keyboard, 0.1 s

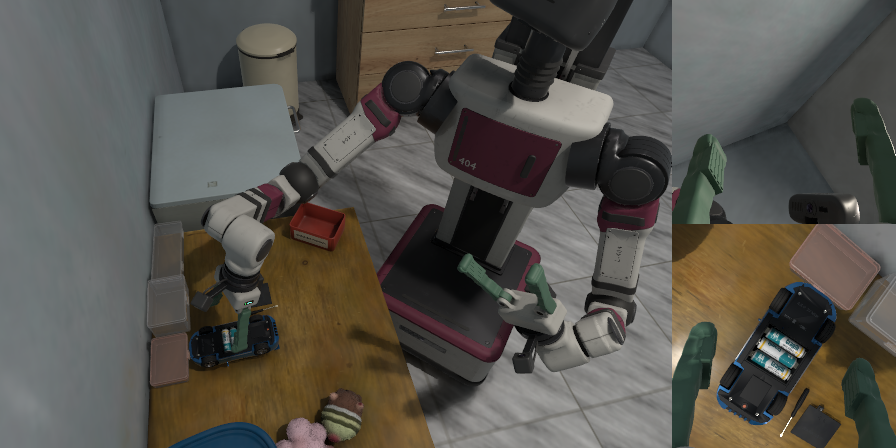R -190 787 416, -30 93 -22, -58 0 81, 100. L 244 525 364, -65 -73 20, 52 -62 -59, 100. Camera 909, 2 76 65, 100 -3 0

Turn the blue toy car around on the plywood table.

R> f5 i1 e2 l2
